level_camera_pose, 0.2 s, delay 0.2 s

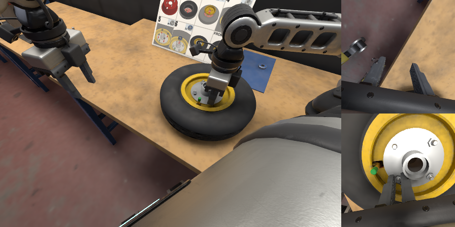R 130 331 297, 0 100 0, 43 0 90, 12. L -234 263 283, 0 100 0, 30 0 95, 50. Base. Head -32 54. Camera 415, 0 81 59, 100 0 0
R533583324500600500543500590012 L441566321500600500530500595050 B500500500 E500500

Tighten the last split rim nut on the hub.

R533582324500600501598500520000 L442566321
